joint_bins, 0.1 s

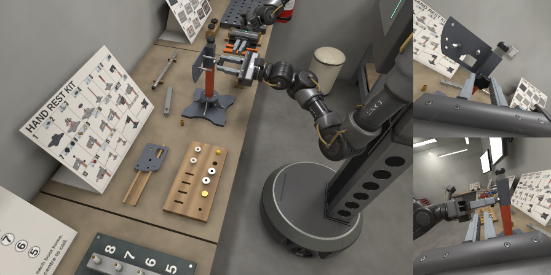R joints 60 32 -100 82 11 39 -118, 537 -11 226, 2 100 0, 100 -2 0, 10. L joints 7 4 -49 105 51 -17 15, 567 86 228, 100 0 0, 0 -92 39, 31. Torso joints 875. Base. Camera 364 856 771, 20 -61 -77, -95 -33 1

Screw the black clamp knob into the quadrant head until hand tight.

128 128 128 128 128 128 128 23 128 128 128 128 128 128 128 66 128 128 128 128
